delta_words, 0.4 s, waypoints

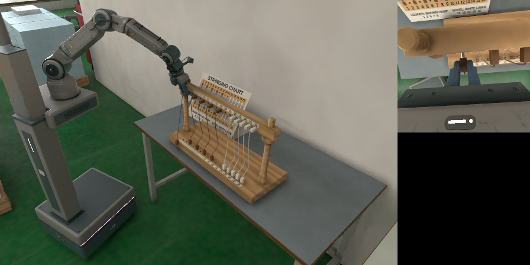R -71 643 1347, 25 94 21, 63 0 -77, 13. Base. Camera 977, 0 55 83, 100 0 0

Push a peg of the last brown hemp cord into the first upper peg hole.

R right 10 up 1 away 9 tipaway 1 tipright 1 close 13 B500500500
